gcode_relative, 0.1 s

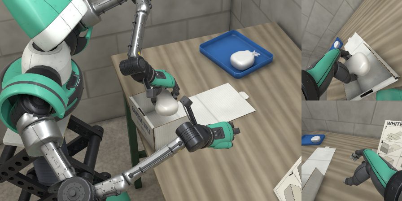R 573 -152 161, -12 57 -82, 95 30 7, 70, tips 15 4 124, 24 89 125, 6 89 125, -10 41 66, -21 39 59. L 403 33 135, -9 17 -98, -89 -46 0, 41, tips 14 -17 124, 24 -74 125, 7 -72 126, -10 -43 56, -22 -41 51. Base. Camera 532 -1233 1253, -10 74 -66, 99 9 -5

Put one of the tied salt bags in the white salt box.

T1 G91 G1 X0.0 Y0.0 Z0.0 A0.0 B0.0 C0.0 S70.4
T2 G91 G1 X-0.8 Y0.4 Z-19.4 A0.0 B0.0 C0.0 S26.4
